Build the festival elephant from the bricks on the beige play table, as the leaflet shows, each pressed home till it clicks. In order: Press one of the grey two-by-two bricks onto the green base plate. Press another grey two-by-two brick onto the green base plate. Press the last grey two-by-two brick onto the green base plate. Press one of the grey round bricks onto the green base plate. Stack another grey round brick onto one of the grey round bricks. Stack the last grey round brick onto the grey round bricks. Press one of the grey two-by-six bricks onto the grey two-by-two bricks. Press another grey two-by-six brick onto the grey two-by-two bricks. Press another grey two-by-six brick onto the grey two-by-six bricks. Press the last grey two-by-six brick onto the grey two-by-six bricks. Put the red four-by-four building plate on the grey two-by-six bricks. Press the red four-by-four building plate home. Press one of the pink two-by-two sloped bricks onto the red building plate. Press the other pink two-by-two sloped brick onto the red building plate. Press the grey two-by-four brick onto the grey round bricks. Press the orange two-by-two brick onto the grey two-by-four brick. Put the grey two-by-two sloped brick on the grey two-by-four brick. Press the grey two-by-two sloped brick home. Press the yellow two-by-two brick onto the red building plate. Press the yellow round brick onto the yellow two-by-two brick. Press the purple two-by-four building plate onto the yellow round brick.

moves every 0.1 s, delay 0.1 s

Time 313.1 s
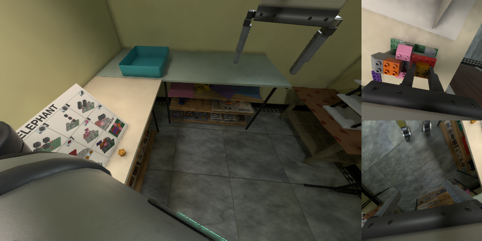C550 R546535324500600500409500542110e588510274 L337622292500600500492500400031e375520252 E525550

hold
hold
hold
hold
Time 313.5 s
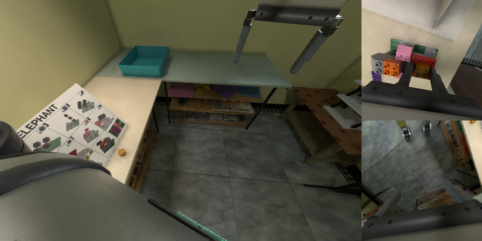C550 R546535324500600500409500542110e588510274 L338623292500600500492500400041e375521252 E525550

L499497500
L499487500
L500474500e503487490
L500460500e506480485
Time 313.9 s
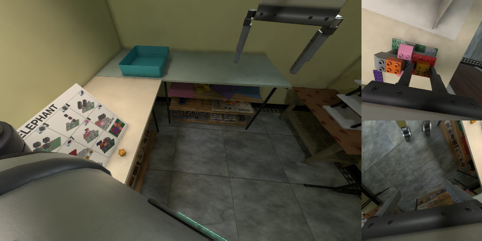C550 R546535324500600500409500542110e588510274 L337617293500600500492500400041e375518250 E525550

L500450499500499500510e508475484
L501445500
L503445502500499499500
L506447505500498499500
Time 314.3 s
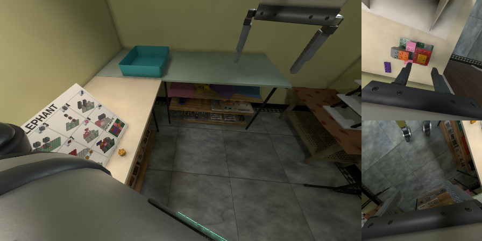C550 R546534324500600500409500542110e588510274 L338595293500600500493500400051e379506244 E525550

L508448509500497500500
L515450514500497500500
L522454518500497499500
L530465523500497499500
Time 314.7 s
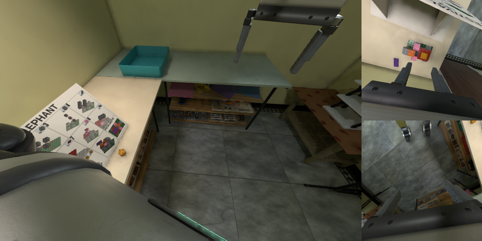C550 R546534324500600500409500542110e588510274 L344573298500600500497500400051e384495243 E525550

L536477527500497500500
L541490527500497500500
L546498526500497499500
L551500522500497499500
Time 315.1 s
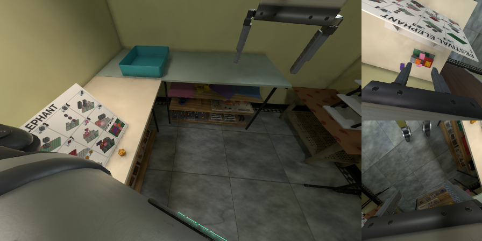C550 R546534324500600500409500542110e588510274 L361567309499600500502500400051e387489246 E525550

L553499518500497499500e504492505
L554499514500497499500e498502500
L554500511500497499500e491514498
L554500507500497500500e487521498
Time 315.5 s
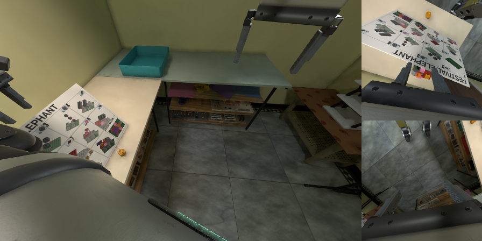C550 R546535324500600500409500542110e588510274 L384567316500600499506499400051e387489248 E525550

L553500503501497500500e486523500
L552502501501497500500e490514507
L550507501500497499500
L546521502500497499500
